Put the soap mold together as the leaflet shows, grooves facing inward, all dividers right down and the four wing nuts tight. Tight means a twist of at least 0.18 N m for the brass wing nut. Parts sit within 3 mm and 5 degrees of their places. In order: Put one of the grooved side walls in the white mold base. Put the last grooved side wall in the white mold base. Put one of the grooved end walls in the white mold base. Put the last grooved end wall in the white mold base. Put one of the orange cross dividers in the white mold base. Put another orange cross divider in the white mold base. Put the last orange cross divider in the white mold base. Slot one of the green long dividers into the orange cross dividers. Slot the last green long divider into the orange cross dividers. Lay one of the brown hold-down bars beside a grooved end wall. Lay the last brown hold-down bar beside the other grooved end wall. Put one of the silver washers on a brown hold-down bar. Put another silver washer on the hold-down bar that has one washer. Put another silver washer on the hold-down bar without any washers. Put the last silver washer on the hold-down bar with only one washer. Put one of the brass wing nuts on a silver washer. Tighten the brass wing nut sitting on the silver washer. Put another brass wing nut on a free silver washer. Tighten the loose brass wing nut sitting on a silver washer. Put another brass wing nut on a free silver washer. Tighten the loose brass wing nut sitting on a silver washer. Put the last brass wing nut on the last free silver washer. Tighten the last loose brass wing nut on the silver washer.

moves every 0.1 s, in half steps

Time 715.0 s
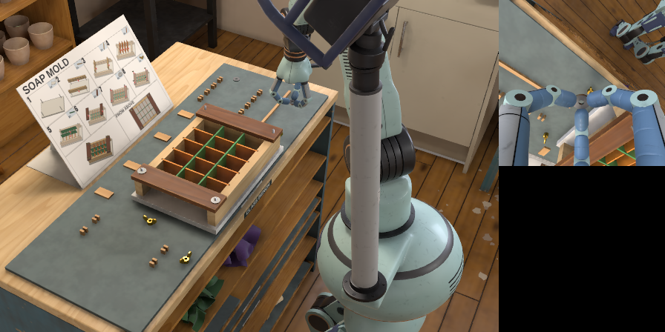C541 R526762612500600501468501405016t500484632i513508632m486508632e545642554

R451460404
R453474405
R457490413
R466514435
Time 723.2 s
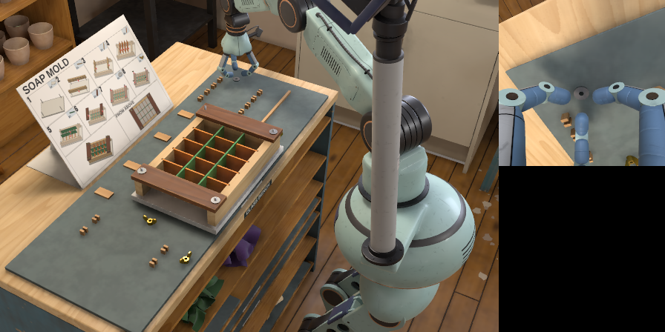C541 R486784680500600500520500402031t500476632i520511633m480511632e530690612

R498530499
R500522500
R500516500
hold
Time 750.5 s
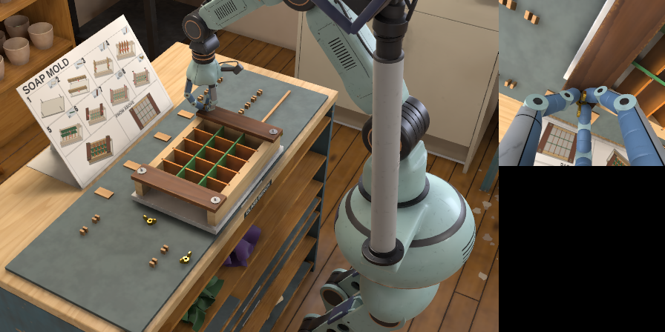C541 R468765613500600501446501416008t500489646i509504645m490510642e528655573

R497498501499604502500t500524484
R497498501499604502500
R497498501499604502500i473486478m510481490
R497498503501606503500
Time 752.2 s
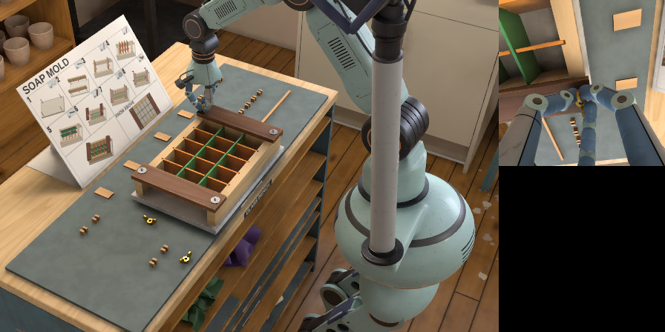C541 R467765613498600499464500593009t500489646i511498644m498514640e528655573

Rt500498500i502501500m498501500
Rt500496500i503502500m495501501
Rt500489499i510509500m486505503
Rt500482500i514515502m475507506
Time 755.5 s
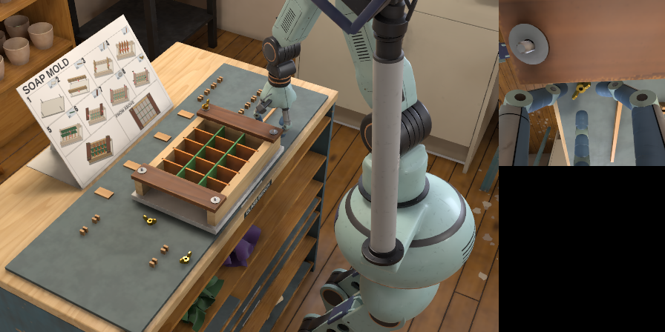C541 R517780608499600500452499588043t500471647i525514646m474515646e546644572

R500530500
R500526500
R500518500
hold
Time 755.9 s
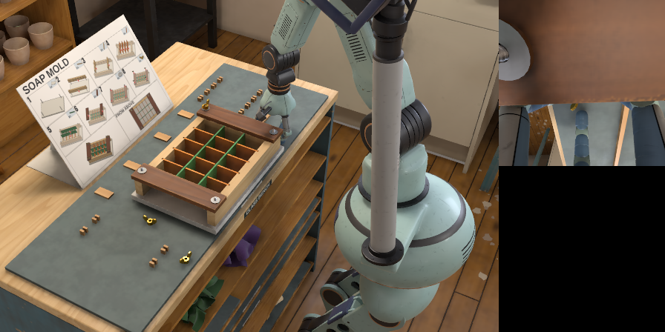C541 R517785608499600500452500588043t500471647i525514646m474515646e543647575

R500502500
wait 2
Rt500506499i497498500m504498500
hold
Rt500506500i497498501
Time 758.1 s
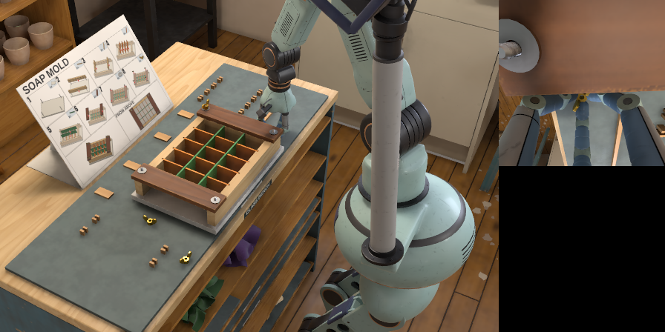C541 R517782608499600500452499588011t500486647i512508646m490506646e545645573

R500468500t500505498i497496498m502498499
R500476500
R500488500m502497499
R500498500500500500500
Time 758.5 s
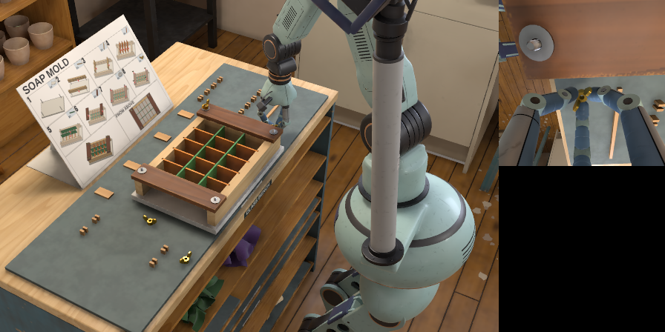C541 R517777608499600500452499588011t500486647i512508646m490507646e548643570

hold
R500500500
R500490500500496500500
R499476497500492500500
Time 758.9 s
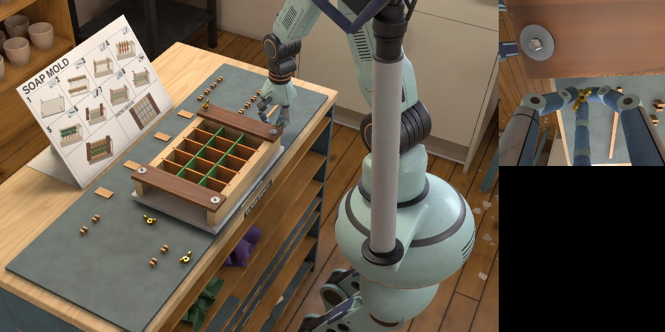C541 R517776608498600500451499587011t500486647i512508646m490506646e548642570

R498460493501472498500i497495498
R498446487501442498500
R497442480501420498500
R497450478501408496500t500506497i496494497m502497498
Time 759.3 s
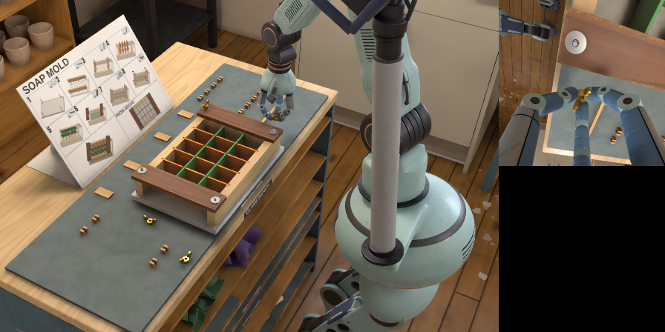C541 R516765605499600501421499562011t500486647i512508646m490506646e554638562

R497460478501402496500t500507497m503496498
R495468477499402496500i495493497
R496472475498400493500
R495476477500402494500
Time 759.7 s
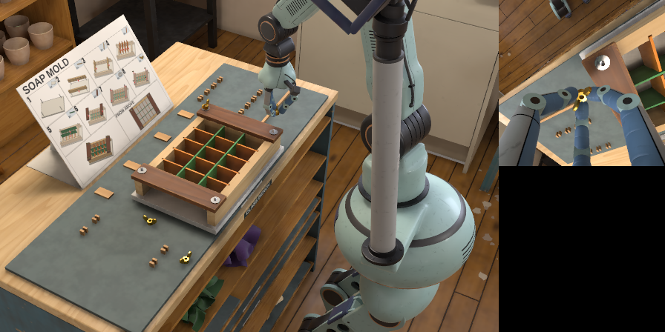C541 R516758600502600502400502492011t500486647i512507646m490506646e559635555

R495480477498402495500
R498484476496402494500
R495488477498400495500
R495492477496402494500
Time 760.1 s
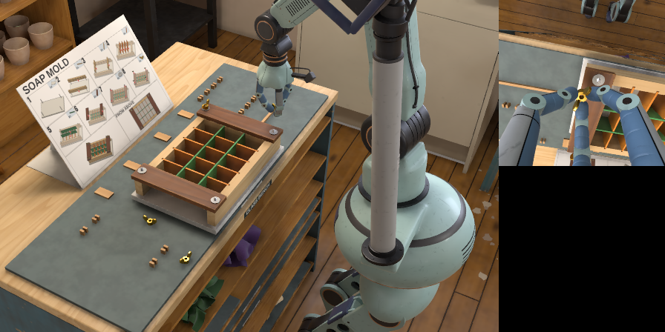C541 R515754595504600503433505426010t500486647i512507646m490506646e562634552

R496498475496402494500
R495504477496400494500
R497514480496410494500
R498526482496428494500
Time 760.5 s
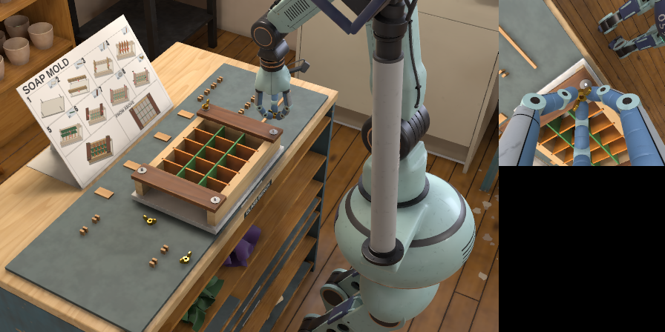C541 R514754590506600504492505400010t500486647i512507646m490506646e562634551

R498530487497450497500
R498528493498474499500m501497499
R501522498498490499500
R500512500
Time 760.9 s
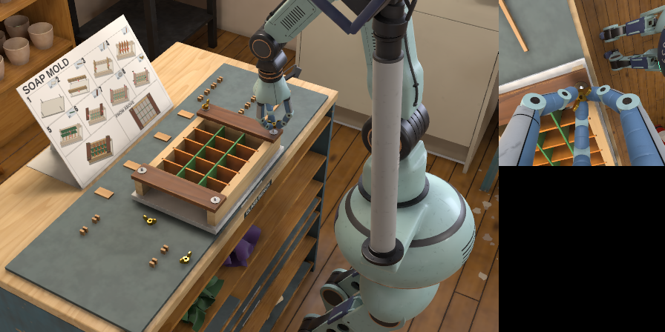C541 R514761588507600504524502403011t500486647i512507646m490506646e558635553

R500506500
R500504500502500501500
hold
hold
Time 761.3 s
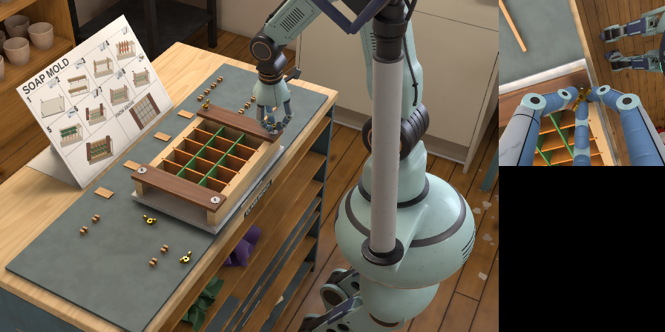C541 R514762588507600505524503403011t500486647i512507646m490506646e558635553

R502502501
R503506499
R501508498
R500508500
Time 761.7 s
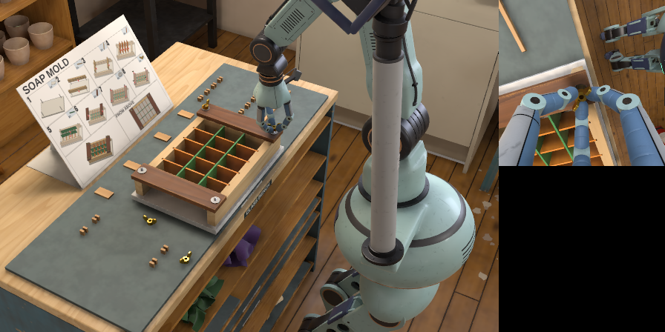C541 R514763588507600505524503403011t500486647i512507646m490506646e557636554

R500506500
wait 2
Rt500506498i497495498m501498499
Rt500502499i499498499m500499499
Rt500499500i501501500m499501500
Rt500497500i503502500m497502500
Rt500495499i505502500m495503500
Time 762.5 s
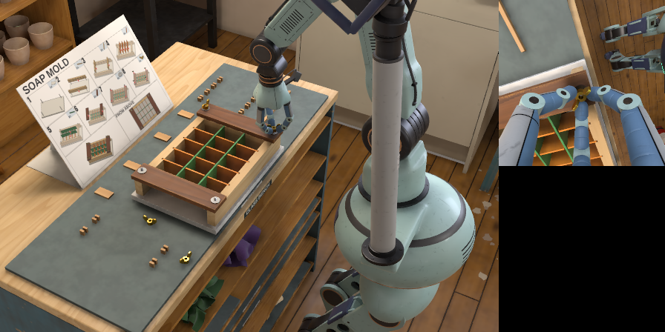C541 R514764588507600505524503403013t500484647i513508646m489506646e557636554

Rt500484499i515508500m485509500
Ri513507500
Rt500491500m489507501
hold
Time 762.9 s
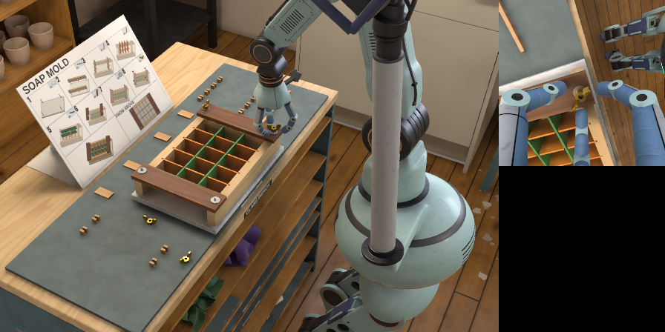C541 R514764588507600505524503403044t500468646i526515646m475514646e557636554

hold
R500498500
R504494495497500503500
R507492492495500507500
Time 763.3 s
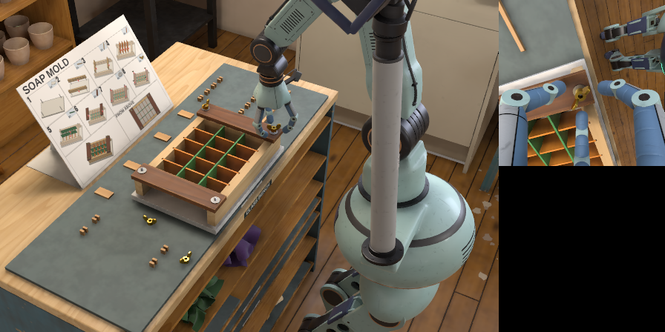C541 R514763588507600505524503403047t500468647i527516646m473516647e558636554

R510492489495500509500
R510496489495500509500
R520498490496500505500
R529500489
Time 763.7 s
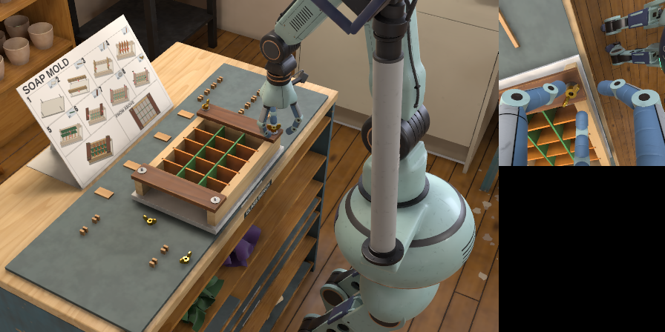C541 R516762585500600501524501403047t500468647i527516646m473516647e562634551

R526500481
R518500472
R504500465
R489500464
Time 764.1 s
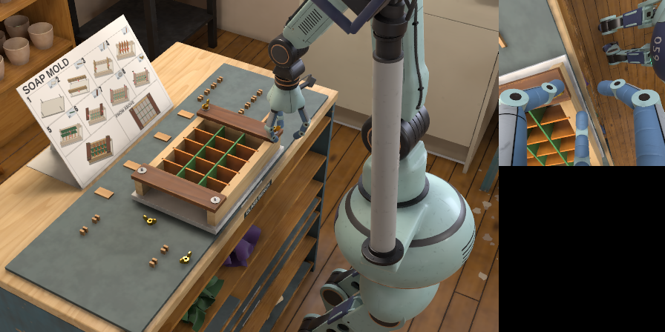C541 R520762580500600501524501403049t500466647i527516646m473516647e566633548

R475500474t500504499
R466500488
R463500504
R466502518t500501500
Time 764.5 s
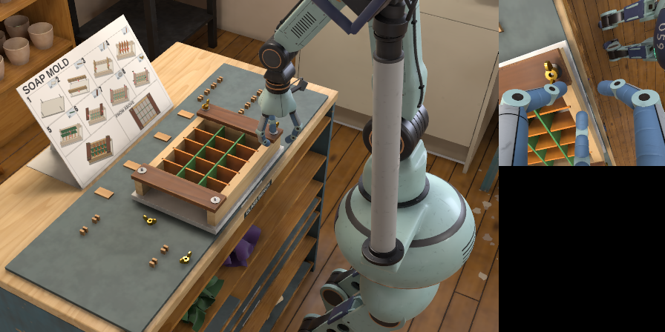C541 R514762577501600501524500403045t500471646i527516646m473516647e563634549

R479502529
R494502536t500498501
R511500536t500496501
R524500528t500495501
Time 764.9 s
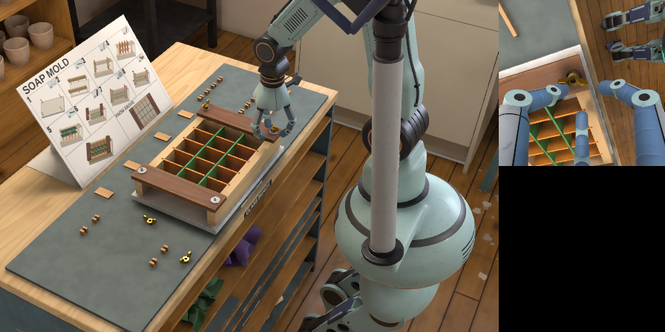C541 R513762584500600500524500403045t500472646i527516646m473516647e560635552

R533500514t500495501
R536500500t500496501
R531500483t500497501
R523500472
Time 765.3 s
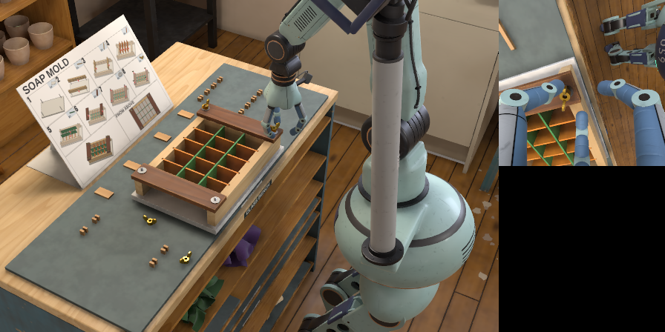C541 R519762584500600500524500403049t500465647i527516646m473516647e564634550

R508500465t500502500
R496502465t500504499
R480502472t500505499
R468500482t500506498
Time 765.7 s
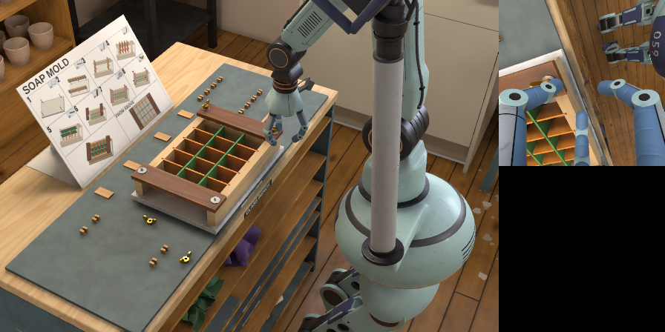C541 R519762577500600501524501403049t500465648i527516646m473516647e566633548

R463500497t500505498
R464500513t500503499
R476500527
R490502535
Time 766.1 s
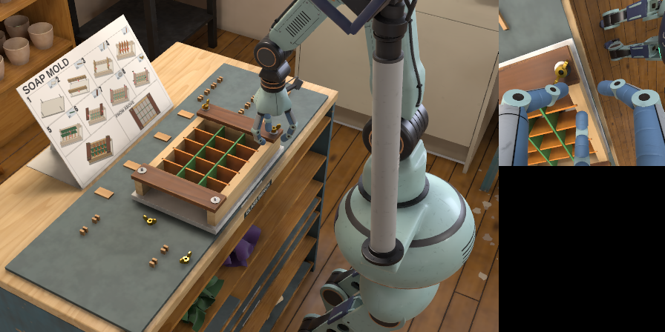C541 R512762579501600501524500403044t500473645i527516646m473516647e561634551

R504502535t500496501
R517502529t500495502
R529500519t500494502
R536500506t500495502
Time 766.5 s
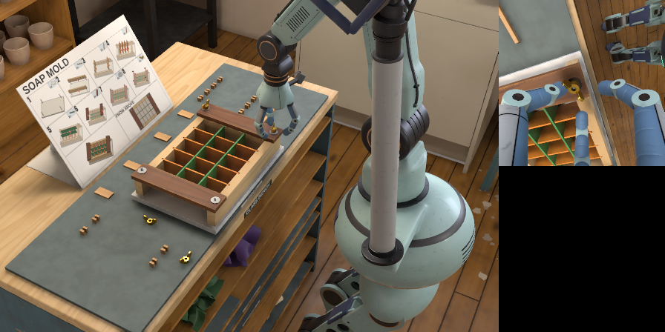C541 R515762585500600500524500403046t500469646i527516646m473516647e561634552

R536500489t500497501
R528500476t500499500
R514500467
R499500466t500502499
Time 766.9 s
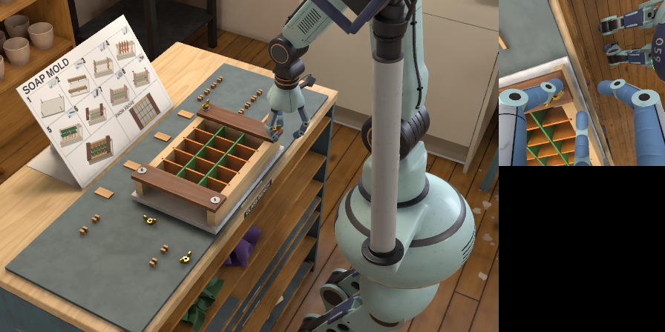C541 R521763581500600501524501403050t500464648i527516646m473516647e566633549

R483500471t500504499
R472500477t500506499
R465500492t500506499
R464502506t500505499
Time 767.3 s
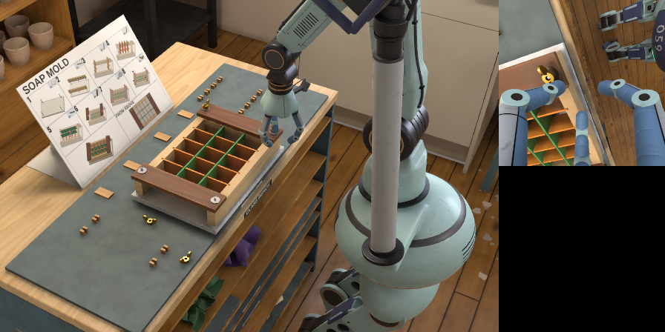C541 R517763576501600501524501403047t500468647i527516646m473516647e564634549

R471502522
R480500533t500499500
R498500535
R514502532t500495501
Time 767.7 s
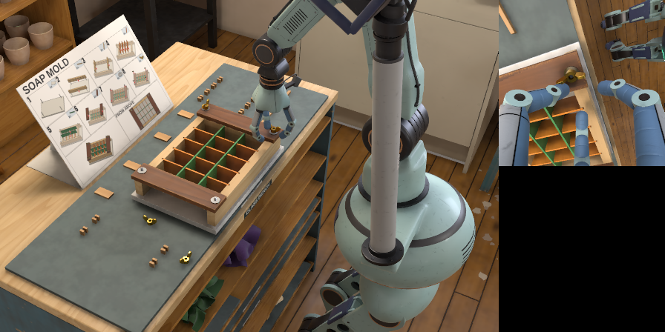C541 R512763582500600500524500403044t500474645i527516646m473516647e560635552

R526502524t500494501
R534500512t500494502
R536500494t500496501
R531500479
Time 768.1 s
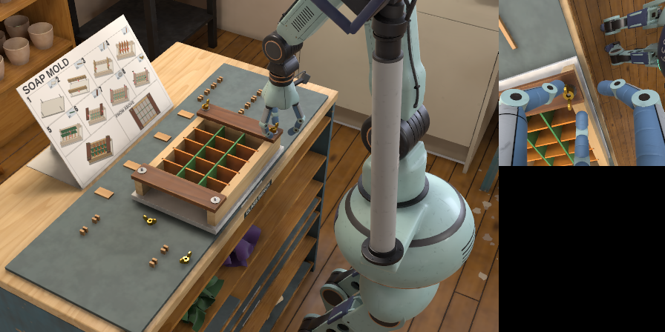C541 R518763585500600500524500403049t500466647i527516646m473516647e563634551

R519500471
R506500466
R489500466t500504500
R476500472t500505499
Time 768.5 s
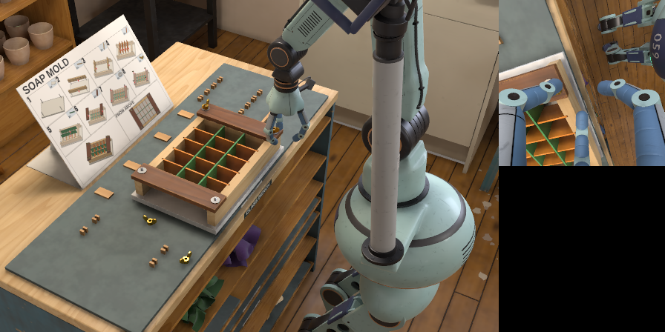C541 R520763578500600501524501403050t500463648i527516646m473516647e566633548

R467502486t500506499
R463502502t500505499
R468500518
R479500531
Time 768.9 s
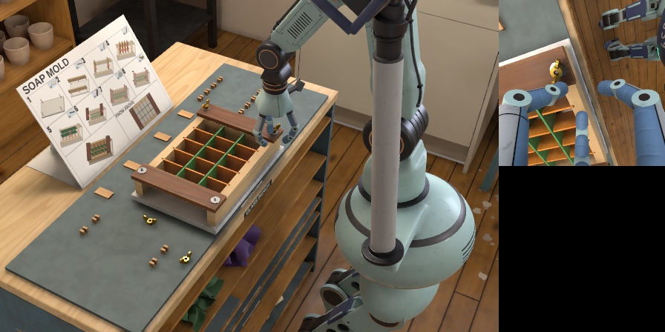C541 R513763578501600501524500403045t500472646i527516646m473516647e561634550

R494502536t500498500
R507502534t500496501
R522500527t500494501
R531500515t500494502
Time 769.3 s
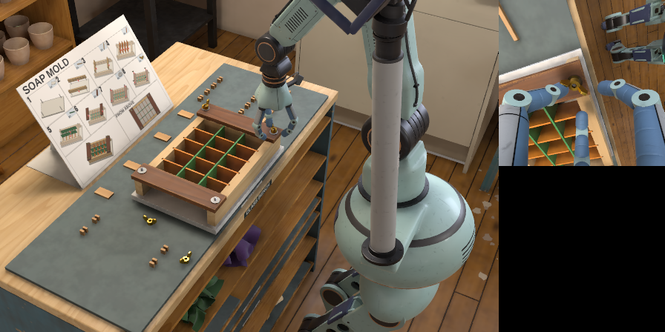C541 R514763585500600500524500403045t500471646i527516646m473516647e560635552

R534500499t500495501
R531500485
R518500485
R506500496
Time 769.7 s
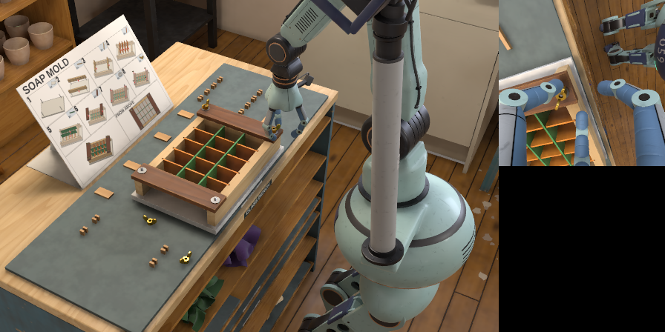C541 R520763583500600501524501403050t500464647i527516646m473516647e564634550

R492500510t500503500
R481500519t500504499
R475502523
R475504523
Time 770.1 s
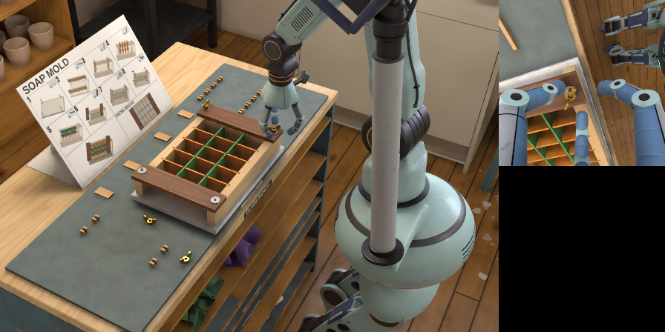C541 R517763586500600500524500403048t500467647i527516646m473516647e561635552

R484510516
R494514504
R500510500
hold
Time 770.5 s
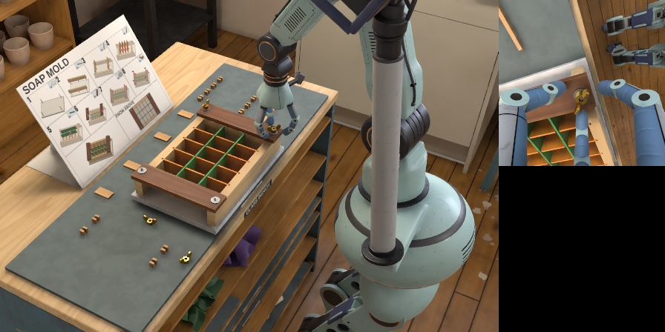C541 R514765589501600500524500403047t500468646i527516646m473516647e557636555

hold
R500500500t500505500i496497500m505497500
Rt500511500i490494500m511494500
Rt500511500m511494500
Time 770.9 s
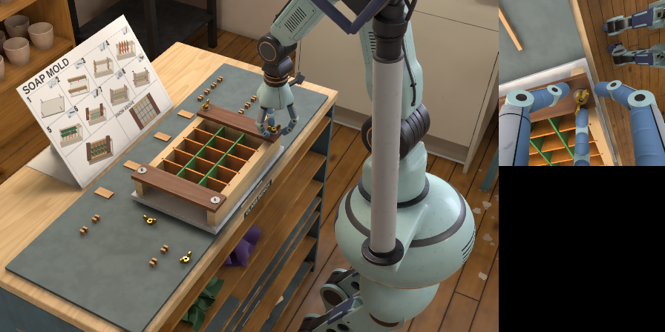C541 R514765589500600501524500403038t500473646i524513646m477514647e557636555

Rt500511500i490495500m511494500
Rt500511500i490494500m510494499
Rt500507500i491495500m505497499
Rt500505500i495497500m499500500
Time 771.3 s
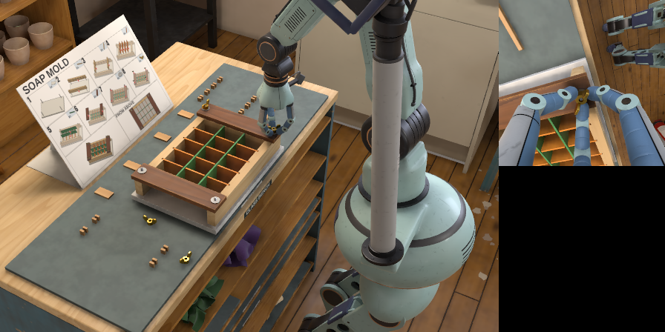C541 R514765589500600501524500403013t500485647i512507647m487508647e557636555

Rt500505498i495497497m506495497
Rt500514493i485491490m518488489
Rt500516491i482489487m521486486
R500500500500506500500i484490489m517487488
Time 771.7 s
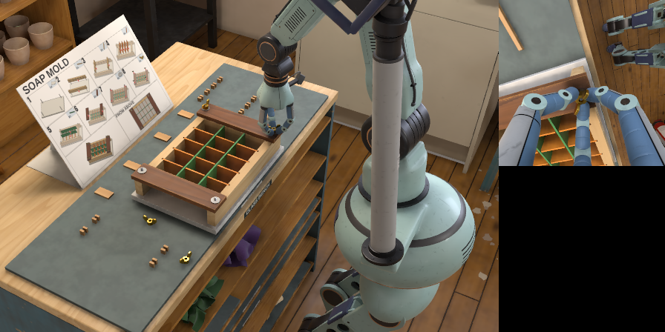C541 R514765589500600501523500403009t500487647i510506646m490508646e557636555

R500500500500542500500t500514492m516488489
R500500500500582500500t500514492m517487489
R500500500500600500500t500515492i483491489m516485488
R500500500502604501500
